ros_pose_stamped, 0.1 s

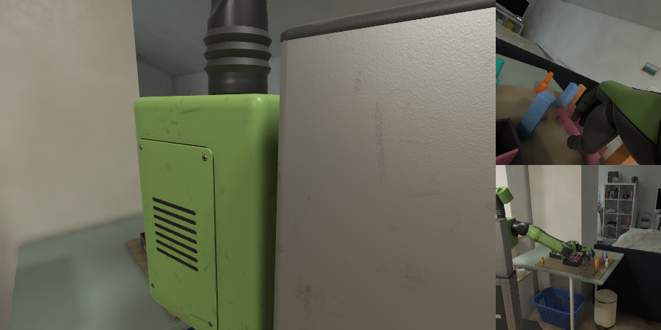R 431 -609 899, 18 -37 -91, 37 -83 41, 23, tips 15 28 125, 24 66 125, 7 66 125, -10 40 66. Base. Camera -127 218 1310, 59 -78 -22, -80 -60 0
pose: {position: {x: 0.4315, y: -0.6088, z: 0.8992}, orientation: {x: 0.956, y: 0.202, z: 0.051, w: 0.204}}
gripper: {position: 0.0231}
thumb: {thumb_x: 0.0150, thumb_y: 0.0277, thumb_z: 0.1247}
index: {index_x: 0.0238, index_y: 0.0656, index_z: 0.1253}
middle: {middle_x: 0.0067, middle_y: 0.0660, middle_z: 0.1253}
ring: {ring_x: -0.0098, ring_y: 0.0404, ring_z: 0.0660}
base: {forward: 0.0000, left: 0.0000, turn_left: 0.000}

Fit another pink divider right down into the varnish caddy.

pose: {position: {x: 0.4345, y: -0.6293, z: 0.8993}, orientation: {x: 0.972, y: 0.128, z: 0.046, w: 0.191}}
thumb: {thumb_x: 0.0151, thumb_y: 0.0277, thumb_z: 0.1248}
index: {index_x: 0.0238, index_y: 0.0655, index_z: 0.1253}
middle: {middle_x: 0.0067, middle_y: 0.0661, middle_z: 0.1252}
ring: {ring_x: -0.0098, ring_y: 0.0404, ring_z: 0.0661}
